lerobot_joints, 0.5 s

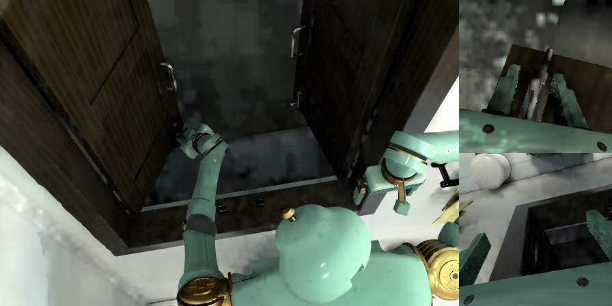R joints 121 53 -78 141 -92 121 -129, 224 -192 1328, 0 0 -100, 0 100 0, 110. L joints 46 4 -29 45 -8 -66 98, 678 276 981, 66 46 -60, -65 75 -14, 36. Torso joints 491. Camera -138 159 2324, 47 -2 -88, -15 -99 -6
{"right_j1.pos": 121.1, "right_j2.pos": 53.3, "right_j3.pos": -77.6, "right_j4.pos": 140.7, "right_j5.pos": -92.4, "right_j6.pos": 121.0, "right_j7.pos": -129.3, "right_grip.pos": 100, "left_j1.pos": 45.5, "left_j2.pos": 4.5, "left_j3.pos": -29.0, "left_j4.pos": 44.7, "left_j5.pos": -8.4, "left_j6.pos": -65.6, "left_j7.pos": 97.7, "left_grip.pos": 33, "t1.pos": 490.6}

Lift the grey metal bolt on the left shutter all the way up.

{"right_j1.pos": 121.0, "right_j2.pos": 53.2, "right_j3.pos": -77.6, "right_j4.pos": 140.7, "right_j5.pos": -92.4, "right_j6.pos": 120.9, "right_j7.pos": -129.2, "right_grip.pos": 100, "left_j1.pos": 45.9, "left_j2.pos": 4.5, "left_j3.pos": -29.3, "left_j4.pos": 43.6, "left_j5.pos": -8.6, "left_j6.pos": -64.7, "left_j7.pos": 97.8, "left_grip.pos": 0, "t1.pos": 490.6}
